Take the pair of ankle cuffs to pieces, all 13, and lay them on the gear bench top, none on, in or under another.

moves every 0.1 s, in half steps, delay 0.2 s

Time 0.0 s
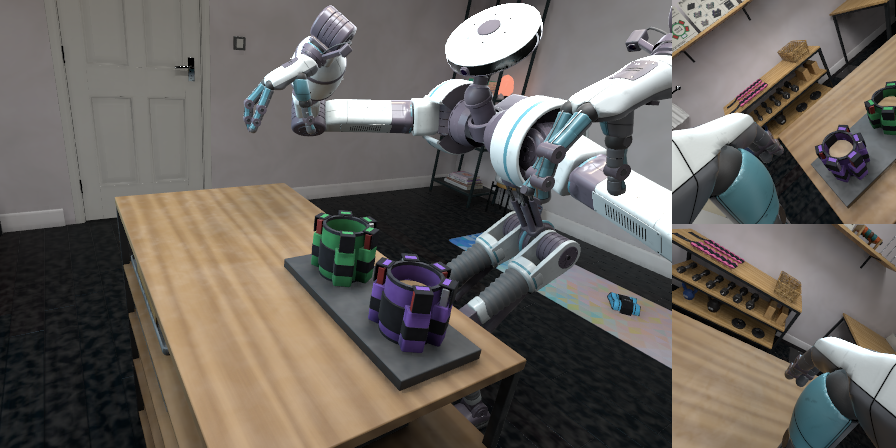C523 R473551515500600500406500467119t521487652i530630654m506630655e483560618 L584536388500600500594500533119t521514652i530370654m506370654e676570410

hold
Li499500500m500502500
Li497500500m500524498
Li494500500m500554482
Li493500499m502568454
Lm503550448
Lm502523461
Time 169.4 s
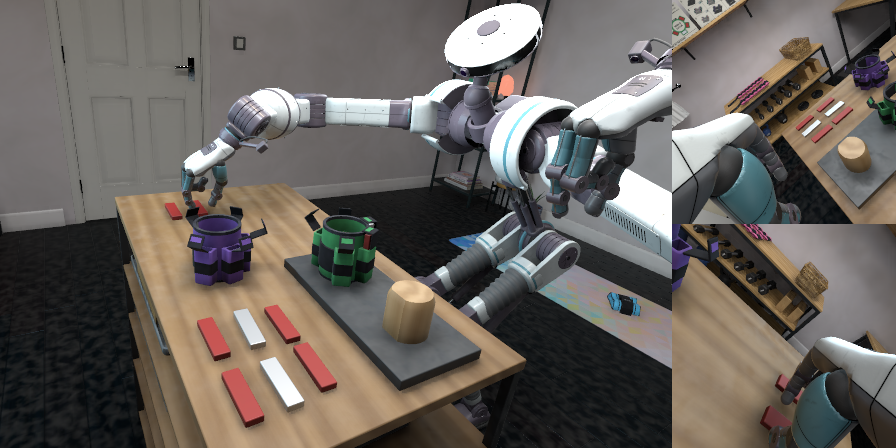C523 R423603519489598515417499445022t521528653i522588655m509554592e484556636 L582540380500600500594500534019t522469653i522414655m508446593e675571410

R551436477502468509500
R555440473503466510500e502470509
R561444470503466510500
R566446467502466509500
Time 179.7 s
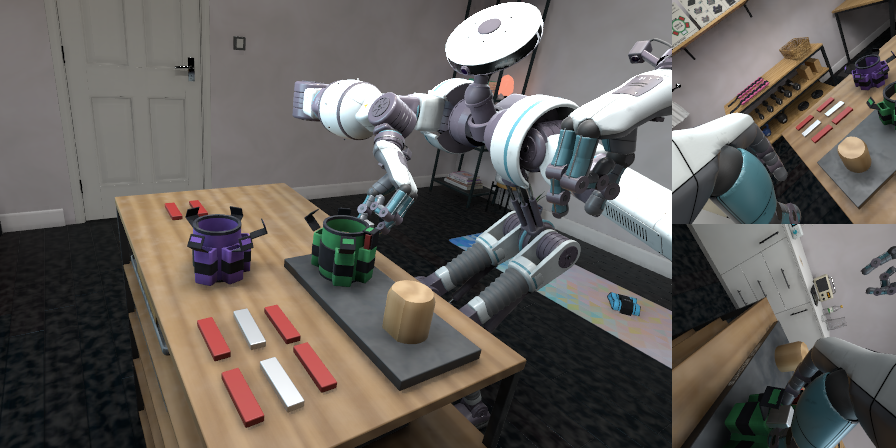C523 R526585456451582471551500414016t522532653i523583655m508554593e486545594 L582540380500600500594500534019t522469654i522414655m508446593e676571410

Rt500503500i501494500
Rt500504500i500499500
Rt500504499i501495498m500500499
Rt501512497i502487496m501500497
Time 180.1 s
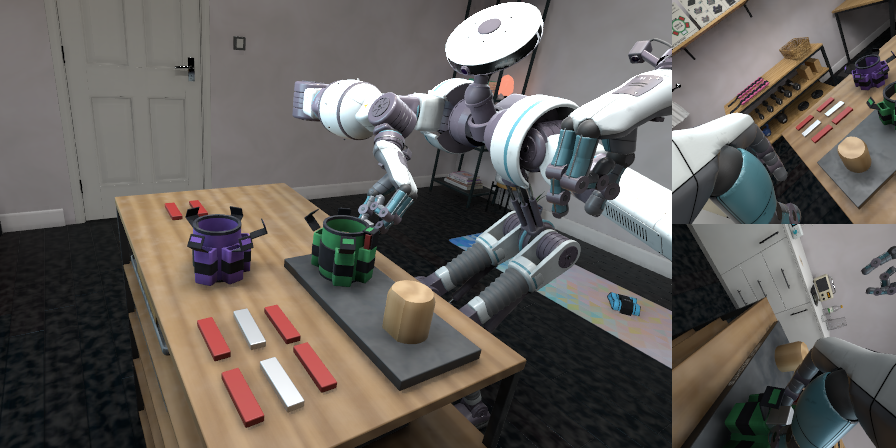C523 R526585456451582471551500414011t522534653i523578655m508554593e486545594 L582540380500600500594500534019t522469653i522414655m508446593e676571410

Rt502520494i504478492m501499496
Rt502522493i504478492m500500496
Rt502522493i504477492m500500496
Rm500500496
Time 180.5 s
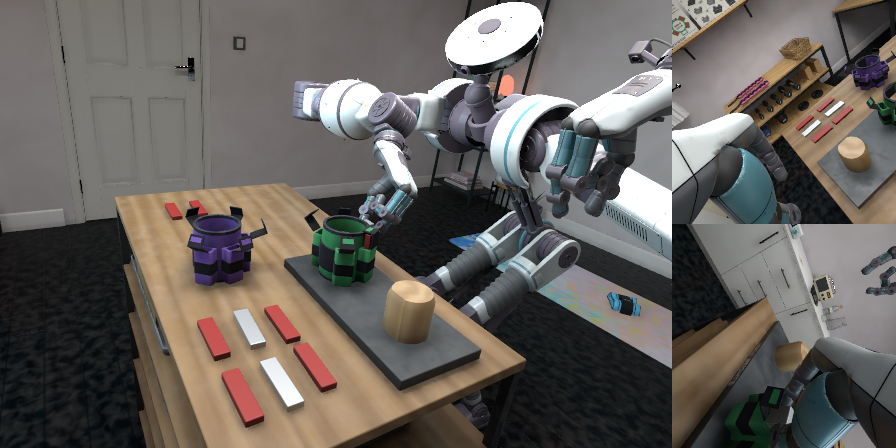C523 R526585456451582471551500414009t522536653i524576655m509554590e486545594 L582540380500600500594500534019t522469653i522414655m508446593e676571410

Rm500500496
Rm500500496
hold
R500496503m500500496
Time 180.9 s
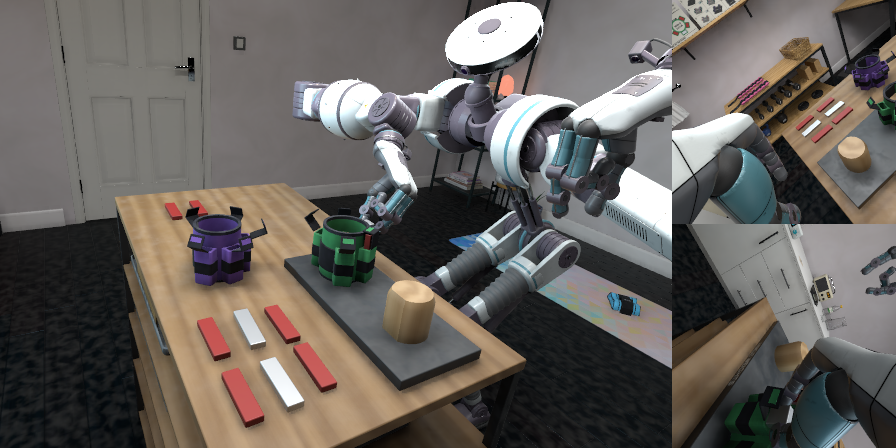C523 R526585456451582471551500414008t522536653i525576655m509554585e486545594 L582540380500600500594500534019t522469653i522414655m508446593e676571410

R500488503
R500476500
R502464499m500501498
R502448499
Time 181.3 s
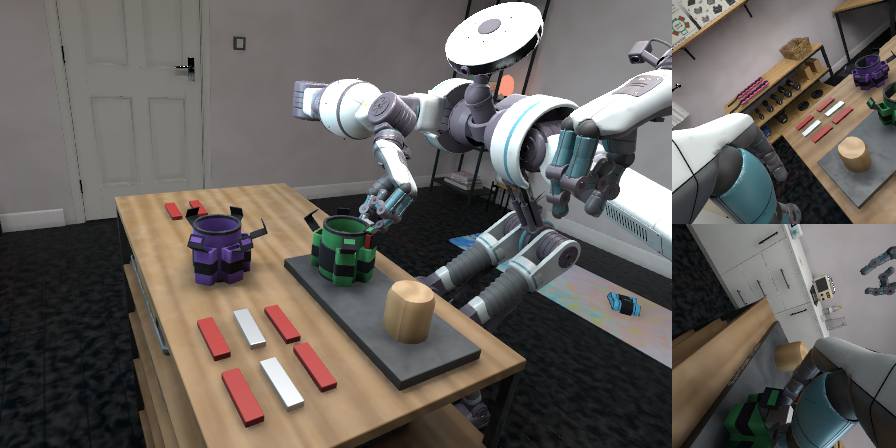C523 R526584456451582471551500414008t522536653i525576655m509554581e486544594 L582540380500600500594500534019t522469653i522414655m508446593e676571410

R502436499e503458497
R502430499
R500430500
R497430500
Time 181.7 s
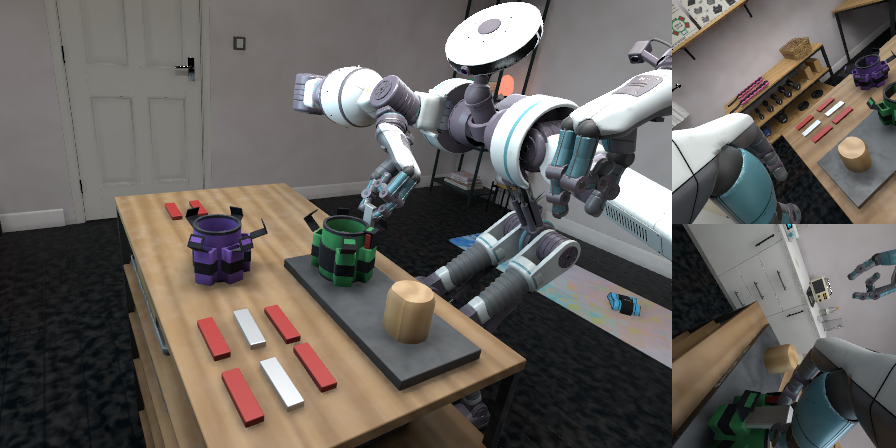C523 R526573456451582471551500414009t522536653i525576655m509555579e487537593 L582540380500600500594500534019t522469653i522414655m508446593e676571410

R494436502499502498500t504521494m500501499e504462505
R485450513499508496500
R470464527498516491500
R454478538497524487500
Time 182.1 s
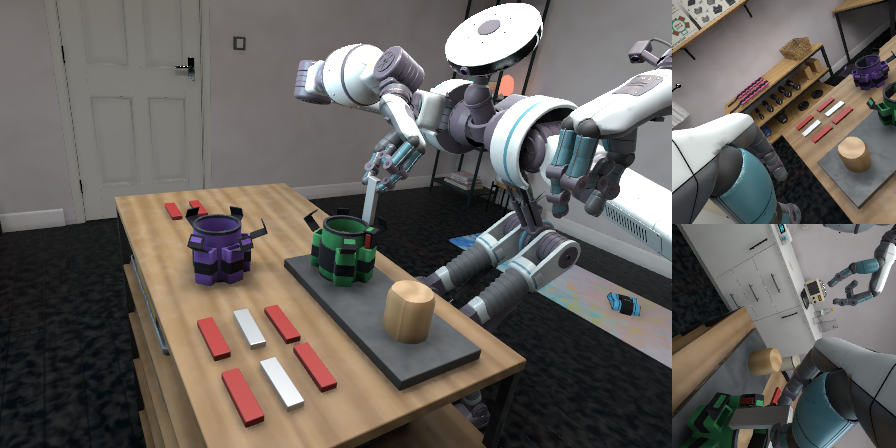C523 R526559456451582471550499414009t521536653i525576655m509556579e487529594 L582540380500600500594500534019t522469653i522414655m508446593e676571410

R444494548496528483500
R437500552496532483500e488512561
R435498550496532483500
R438494548496532483500
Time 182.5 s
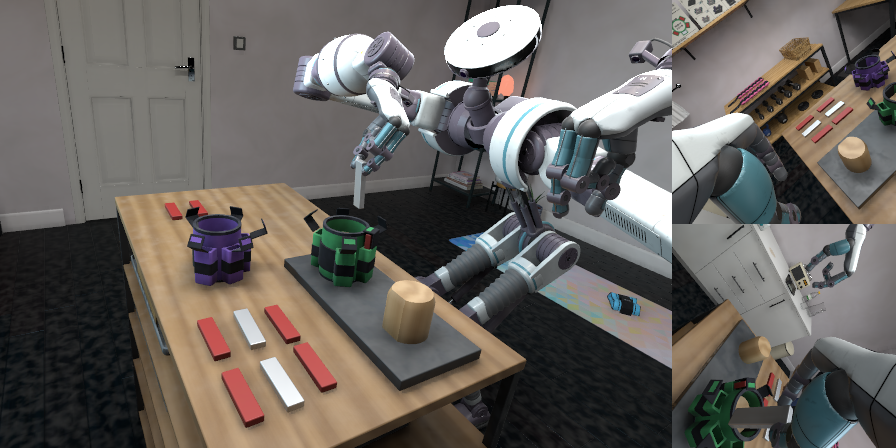C523 R516556465455587477534493406009t522536653i525576655m509556578e485531605 L582540380500600500594500534019t522469653i522414655m508446593e676571410

R437504549496532483500e492514556
R433500547496532483500
R434502549496532483500
R435496550496532483500
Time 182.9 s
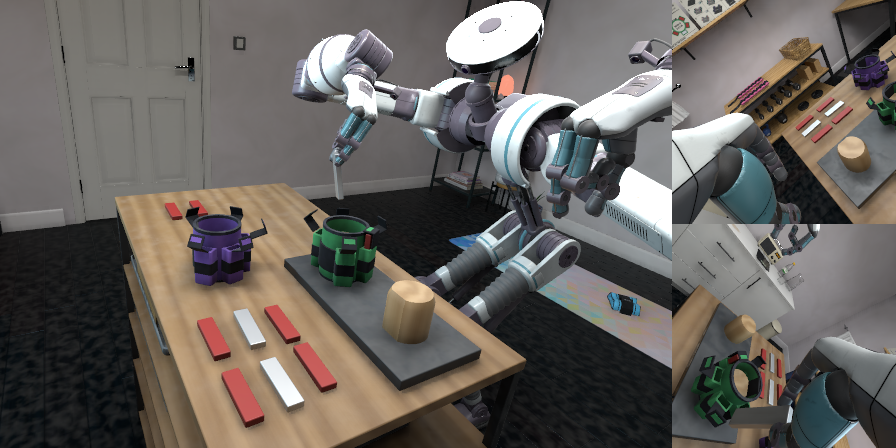C523 R503556476462591484510487401009t522536653i525576655m509556578e484534617 L582540380500600500594500534019t522469653i522414655m508446593e676571410

R435500553496532483500t504522493i502478492e500508554
R434500552496532483500
R433502550496532483500
R433510550496532483500
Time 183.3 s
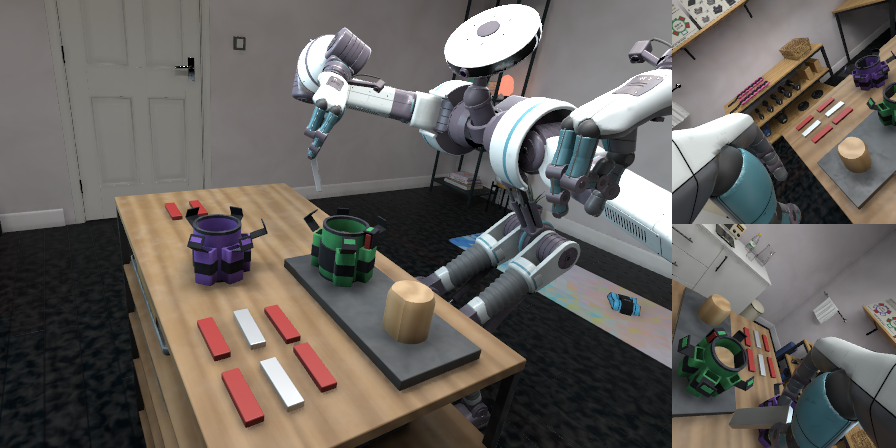C523 R490556487472595488486484402009t522536653i524576655m509556578e484536628 L582540380500600500594500534019t522469653i522414655m508446593e676570410

R431504549496532483500e503506544
R433502550496532483500
R431502551496532483500
R434508549497530484500
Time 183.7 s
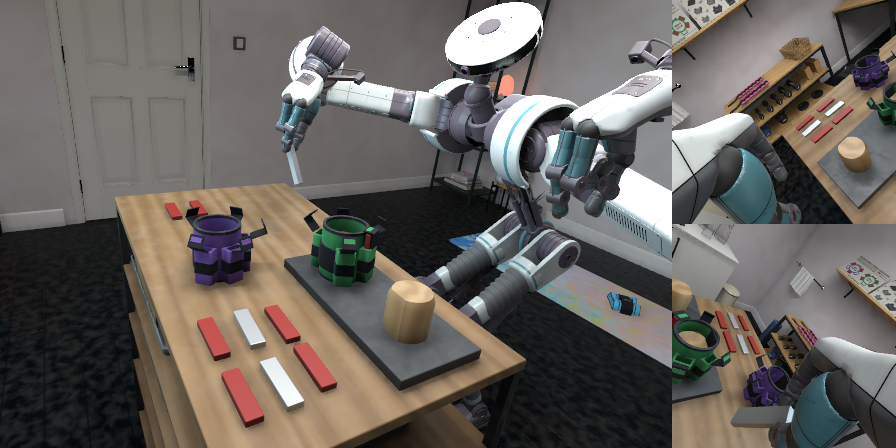C523 R476557497482598491461484409009t523536653i524576655m509556578e484539638 L582540380500600500594500534019t522469653i522414655m508446593e676571410

R434522549497530484500
R436536548497526487500e507520541
R436548548497524487500
R435554550497524487500
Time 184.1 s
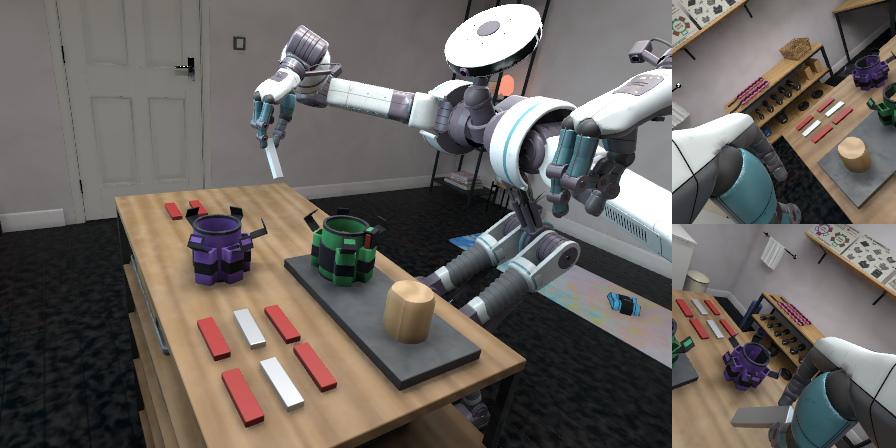C523 R463560508492599491441488420009t523536653i524576655m509556578e485543646 L582540380500600500594500534019t522469653i522414655m508446593e676571410

R435560553498522488500
R434556552498522488500e509526539
R435552550497522487500
R438554551497524487500
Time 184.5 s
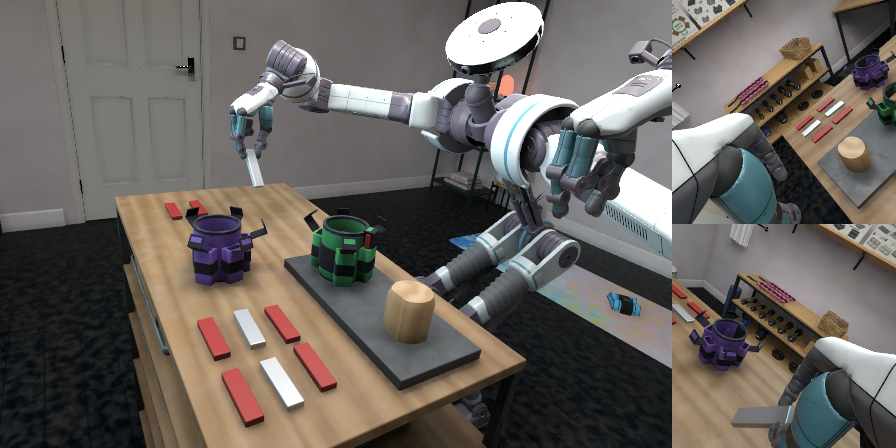C523 R451570517499599489429492430009t523536653i524576655m509556578e487548652 L582540380500600500594500534019t522469653i522414655m508446593e676571410

R441554548497522490500
R450554543498518491500
R463554533499514493500e507520521
R477552519499510496500
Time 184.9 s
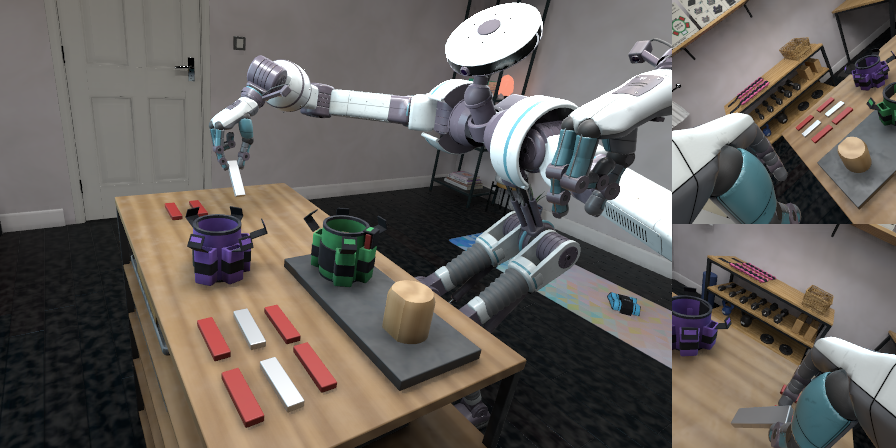C523 R438582528506599487418498442009t523536653i524576655m509556578e489554659 L582540380500600500594500534019t522469653i522414655m508446593e676571410

R489550509
R495542507
R495536509
R491530515
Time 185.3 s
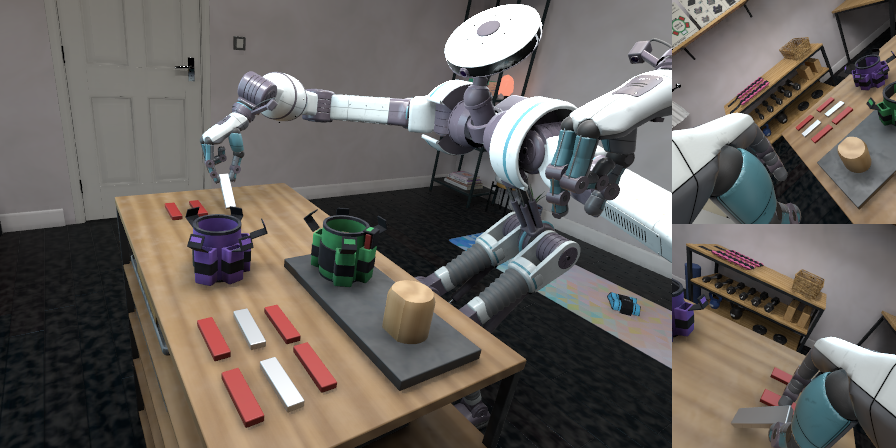C523 R433594533509598485414501449009t523536653i524576655m509556578e490560662 L582540380500600500594500534019t522469653i522414655m508446593e676571410

R488526520e508506516
R488526523
R488530520
R490536519
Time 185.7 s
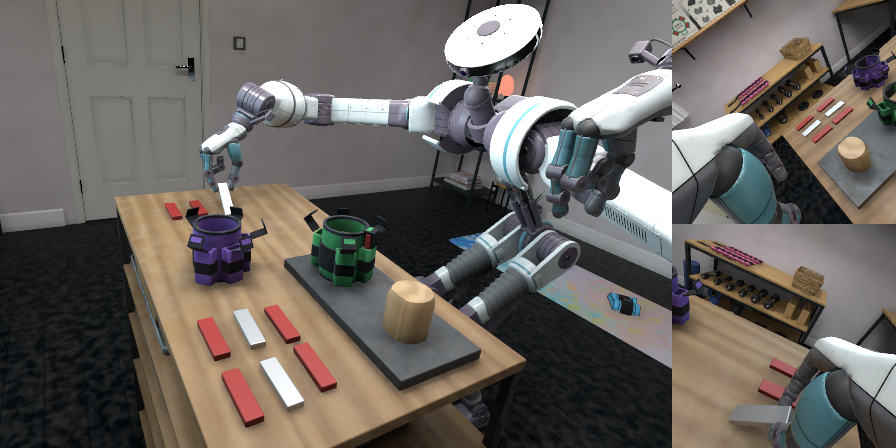C523 R431600536509599485414500448009t523536653i524576655m509556578e491561665 L582540380500600500594500534019t522469654i522414655m508446593e676570410

R489532515
R492532512
R495530509
R496524508
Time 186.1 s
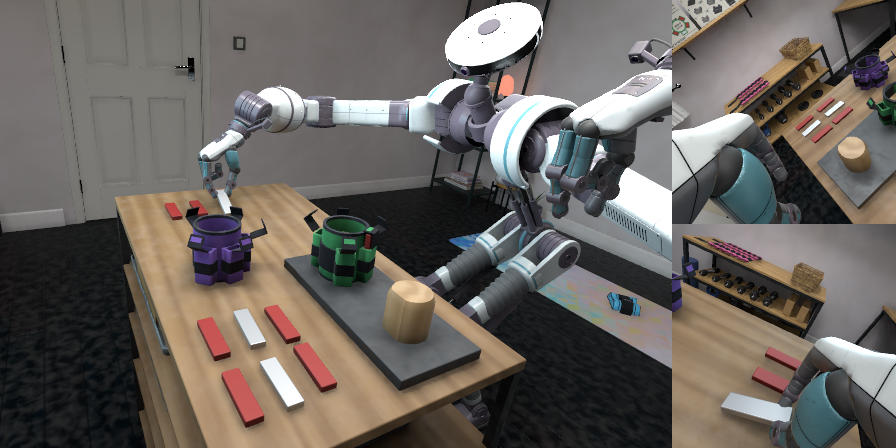C523 R429607540509598485414500448005t524539652i524573654m509556578e493565667 L582540380500600500594500534019t522469653i522414655m508446593e676571410

R498516504t501518494
R498510501
hold
hold
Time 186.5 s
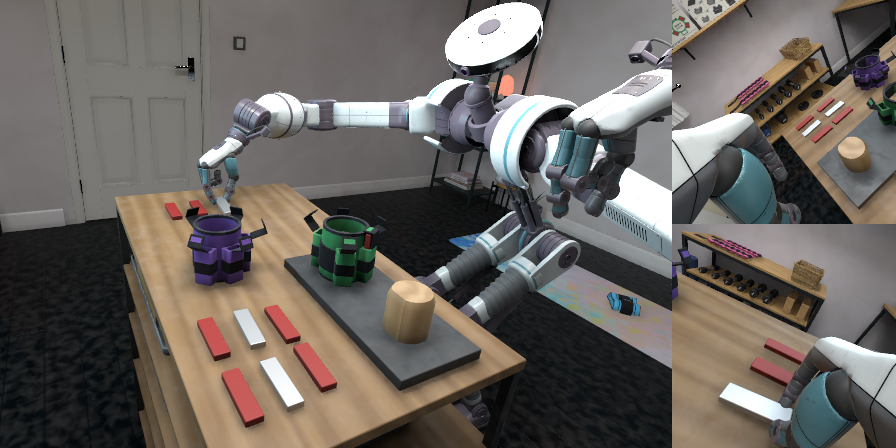C523 R428611541509598485414500448004t524539652i524573654m509556578e493567668 L582540380500600500594500534019t522469653i522414655m508446593e676571410

Rt501514496i502486495
Rt500505499i501495499
Rt500499500i500501500
R500502500
Rt500499500i500501500
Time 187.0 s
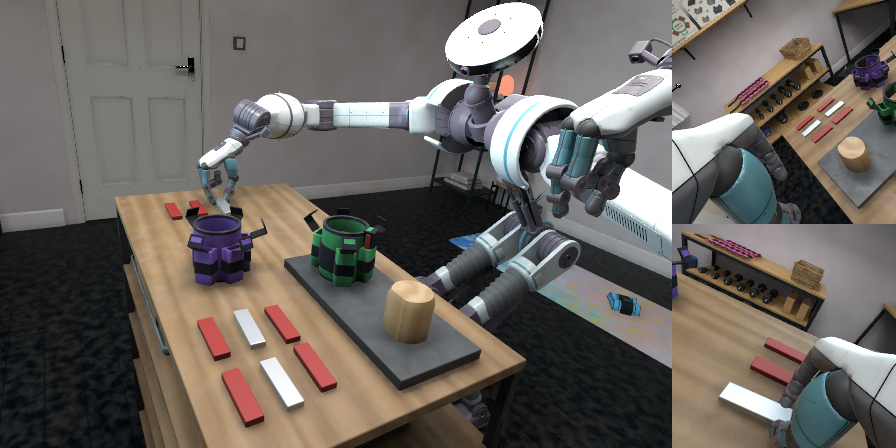C523 R428611541509599485414500448006t523538652i524574654m509556578e493567668 L582540380500600500594500534019t522469653i522414655m508446593e676571410

Rt500499500i500501500
Rt500497500i499503500
Rt500492500i499510500m500498503
Rt499490501i498512500m500499505
Rt498490501i498513500m500499510
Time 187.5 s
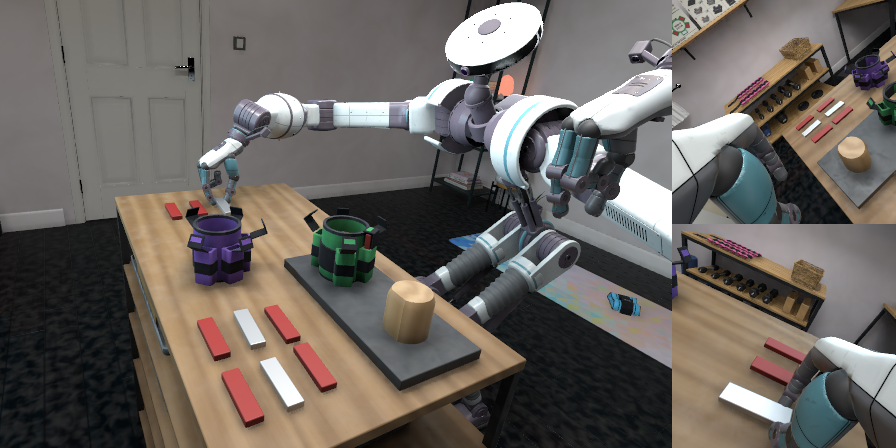C523 R428611541509599485414500448010t523535652i524577654m509556579e493567668 L582540380500600500594500534019t522469653i522414655m508446593e676571410

Rt498492501i499510500m500500510
Rt498497501i499504501m500500510
Rt499503500i500499500m500500505
Rt500512499i501489499m500500499
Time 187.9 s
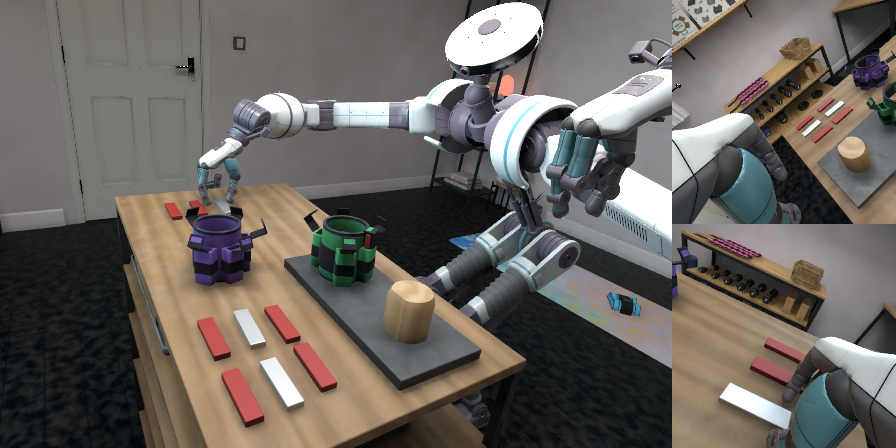C523 R428611541509599485414500448024t522528653i522591654m509554590e493567668 L582540380500600500594500534019t522469654i522414655m508446593e676571410

Rt501520496i503481496m500499496
Rt501524494i503479495
Rt501514496i502486497m500500497
R500496500t500509498i501491498
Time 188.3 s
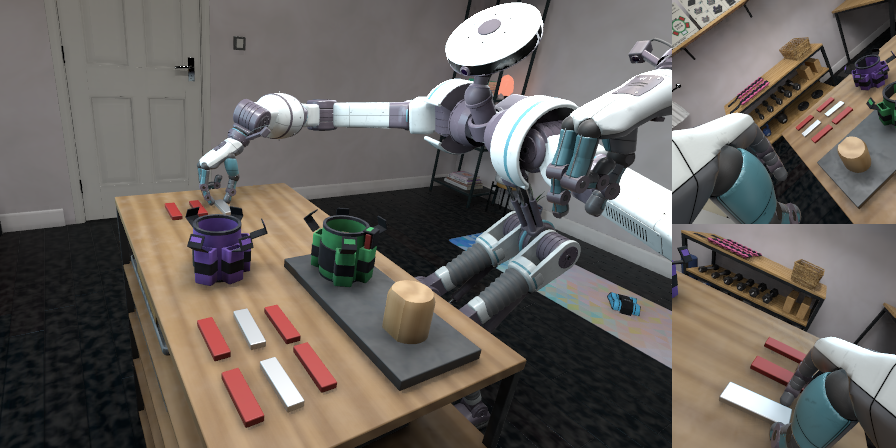C523 R428611541509599486414500449007t522539652i523580653m509553589e493567668 L582540380500600500594500534019t522469653i522414655m508446593e676571410

R500486500t500499500i500499500m500501502e498488501
R503472497t499490501i499507501
R505458493501498502500t500488501i499509501
R511446488504496505500t500489501i499510501m500500503
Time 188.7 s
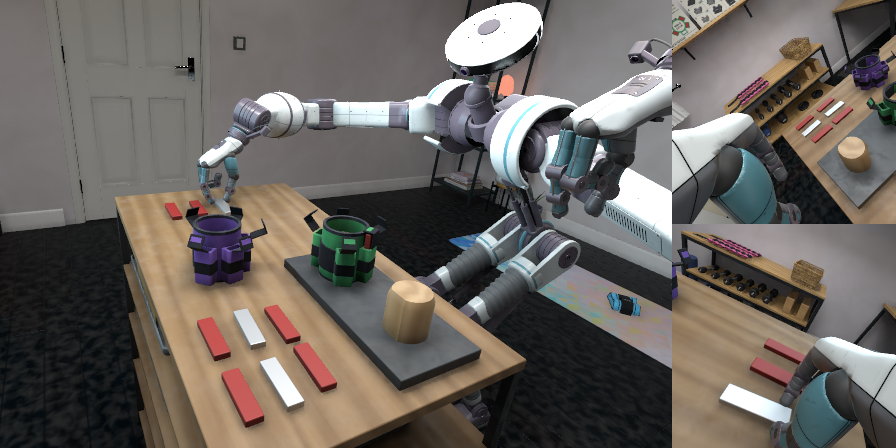C523 R428609541509599485414500449011t522536652i523581654m509554589e493565668 L582540380500600500594500534019t522469653i522414655m508446593e676571410

R517438483506494508500t500495501i499505501
R528436474509492511500i500501500m500500502e488462479
R539434463512490511500i500499500
R549440452512490511500
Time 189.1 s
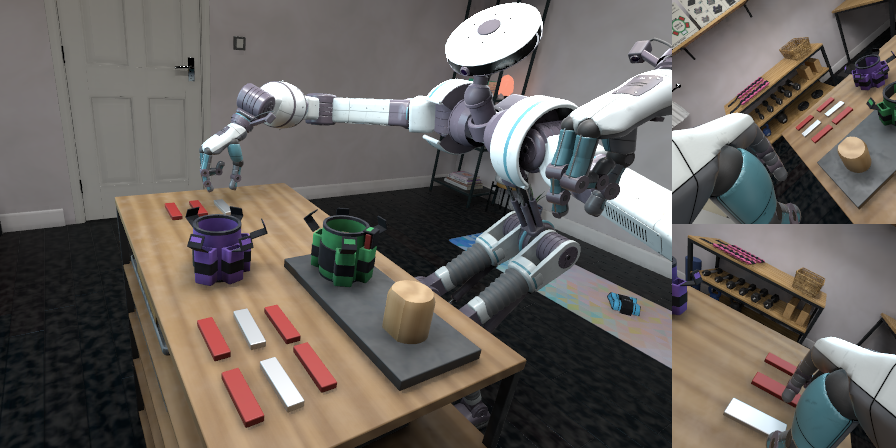C523 R431597538504599489416498445025t521526653i522590655m509554592e491559665 L582540380500600500594500534019t522469653i522414655m508446593e676571410

R553444448512490511500
R556448446512490511500e483460451
R555448444512490511500
R555450442512488511500
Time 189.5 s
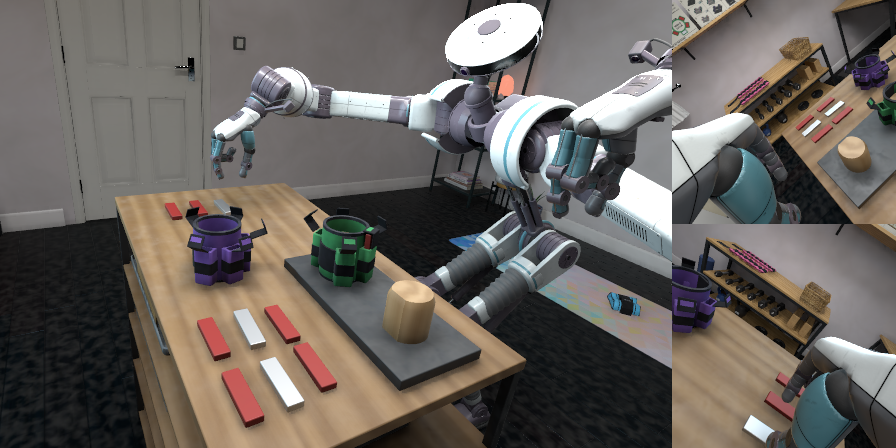C523 R440586529498600497420496440025t521526654i522589655m509554592e489554659 L582540380500600500594500534019t522469653i522414655m508446593e676571410

R554454440512488511500
R554456440512490511500e488458435
R558460442512490511500
R563468441512490511500
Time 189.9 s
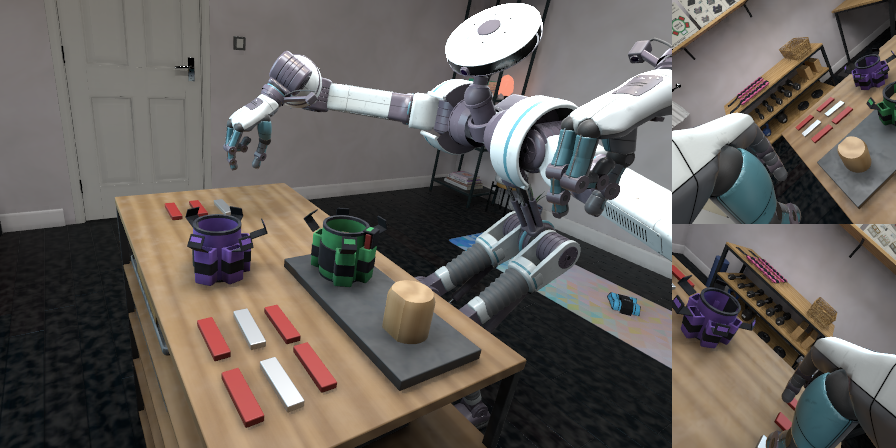C523 R453575516488599506426495433025t521526654i522589655m509554592e485544644 L582540380500600500594500534019t522469653i522414655m508446593e676571410

R566478438510492510500e496466429
R566488435510492510500
R568492434509492511500
R570500437508492509500e502478423
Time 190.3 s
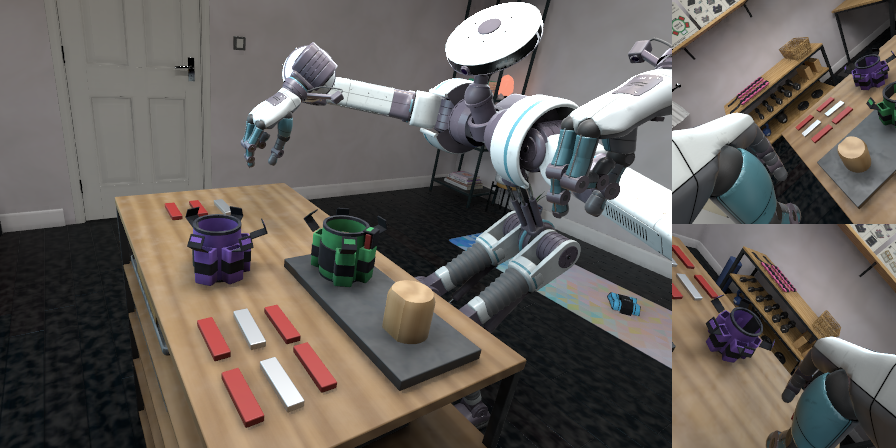C523 R466569503480597512431495428025t521526654i522589655m509554592e484536629 L582539380500600500594500534019t522469653i522414655m508446593e676570410

R569494436508492509500
R567494437509492508500
R567498437509492508500e511476416
R565494434509492511500
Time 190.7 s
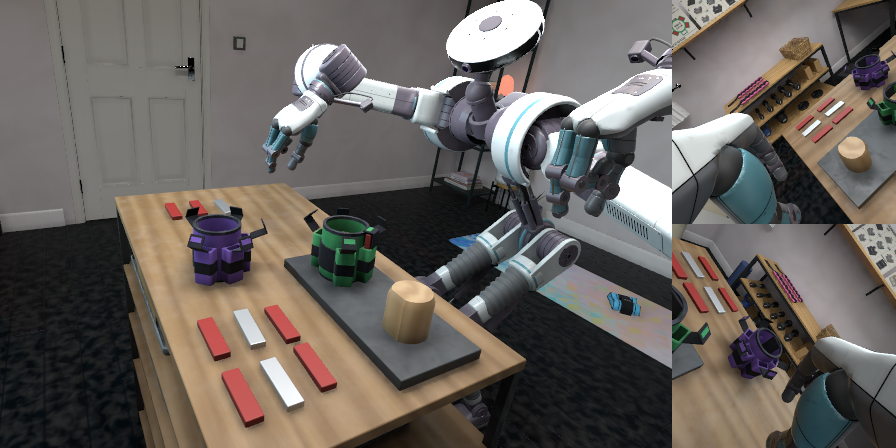C523 R480569490473595517436495424025t521526654i522589655m509554592e484532612 L582540380500600500594500534019t522469654i522414655m508446593e676570411

R565494434509492511500
R568498434509490508500e523476414
R567498437509492508500 Le497504497
R569498436508492509500e531476415
